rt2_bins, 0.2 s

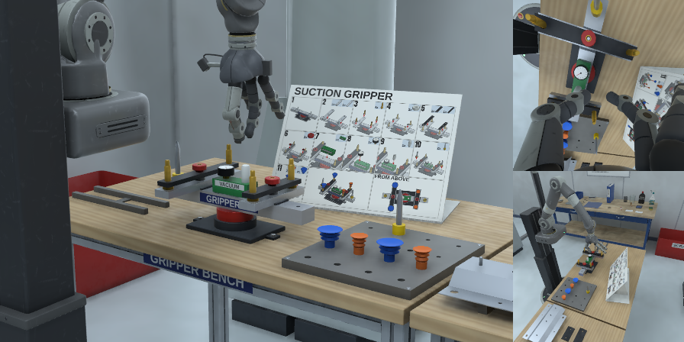R 524 -14 211, 4 1 -100, 98 18 4, 26, tips 0 -26 176, 30 124 157, 0 24 178, -30 125 157. Base. Camera -924 -1084 555, 79 57 -24, 58 -81 -1

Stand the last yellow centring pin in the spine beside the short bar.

0 137 88 125 127 129 127 210 128 128 128 128 128 128 128 128 128 128 128 128 128 128 128
